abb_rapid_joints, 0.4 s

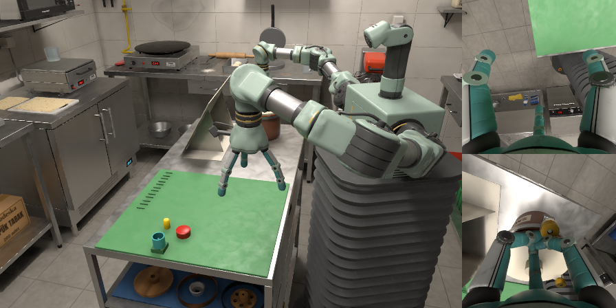R joints 33 100 -36 66 -118 111 -36, 262 -743 152, -1 -2 -100, -87 49 0, 0, tips 0 -1 139, -11 4 132, -8 -7 136. L joints 120 40 -96 91 -113 129 -84, 491 241 301, 0 0 -100, 0 -100 0, 142, tips 0 82 147, 71 -41 147, -71 -41 147. Torso joints 378. Base. Camera 616 1014 779, -9 -88 -46, -99 12 -3
T_ROB_R: MoveAbsJ [32.7,100.3,-35.7,65.8,-118.2,111.1,-36.4], vmax, fine, tool0;
T_ROB_R: g_MoveTo 0.4;
T_ROB_R: Set_thumb [0.0,-1.3,138.5];
T_ROB_R: Set_index [-11.4,4.5,132.3];
T_ROB_R: Set_middle [-8.4,-7.2,136.0];
T_ROB_L: MoveAbsJ [119.7,40.4,-96.0,91.0,-113.3,128.9,-84.3], vmax, fine, tool0;
T_ROB_L: g_MoveTo 142.1;
T_ROB_L: Set_thumb [0.0,82.0,146.6];
T_ROB_L: Set_index [71.1,-41.1,146.5];
T_ROB_L: Set_middle [-71.1,-41.1,146.5];
Set_torso [378.3];
Set_base [0.0,0.0,0.0];

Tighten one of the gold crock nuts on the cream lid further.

T_ROB_R: MoveAbsJ [36.4,98.9,-39.5,64.2,-118.1,110.5,-5.9], vmax, fine, tool0;
T_ROB_R: g_MoveTo 0.0;
T_ROB_R: Set_thumb [0.0,-2.5,141.4];
T_ROB_R: Set_index [-1.5,-0.4,139.1];
T_ROB_R: Set_middle [3.0,-1.4,138.2];
T_ROB_L: MoveAbsJ [119.9,40.1,-96.0,90.8,-113.3,129.0,-84.3], vmax, fine, tool0;
Set_torso [377.1];
Set_base [0.0,-0.2,-0.1];
